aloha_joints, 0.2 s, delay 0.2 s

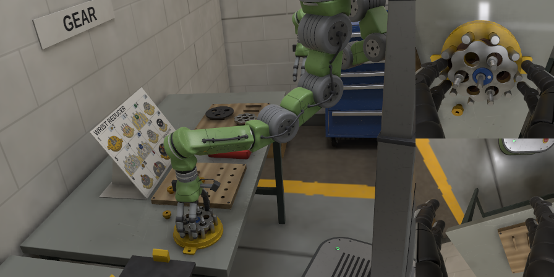R joints 31 -37 94 62 105 165 -16, 377 -371 144, 0 0 -100, 0 100 0, 126, tips 18 -74 147, 18 74 147, -18 74 147, -18 -74 147. L joints 60 6 49 48 133 130 1, 324 616 32, 0 0 -100, -30 95 0, 106, tips 18 61 147, 18 -61 147, -18 -61 147, -18 61 146. Torso joints 765. Base. Camera -321 1333 761, 55 -71 -44, -82 -55 -14
[1.045, 0.112, 0.855, 0.841, 2.325, 2.269, 0.016, 0.84, 0.018, 0.061, 0.147, 0.018, -0.061, 0.147, -0.018, -0.061, 0.147, -0.018, 0.061, 0.146, 0.535, -0.654, 1.632, 1.086, 1.833, 2.875, -0.272, 1.00, 0.018, -0.074, 0.147, 0.018, 0.074, 0.147, -0.018, 0.074, 0.147, -0.018, -0.074, 0.147, 0.765, 0.000, 0.000, 0.000]

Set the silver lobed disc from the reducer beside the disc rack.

[1.045, 0.112, 0.856, 0.841, 2.325, 2.269, 0.016, 0.65, 0.018, 0.049, 0.147, 0.018, -0.048, 0.147, -0.018, -0.047, 0.146, -0.018, 0.046, 0.146, 0.535, -0.654, 1.632, 1.086, 1.833, 2.875, -0.272, 1.00, 0.018, -0.074, 0.147, 0.018, 0.074, 0.147, -0.018, 0.074, 0.147, -0.018, -0.074, 0.147, 0.765, 0.000, 0.000, 0.000]
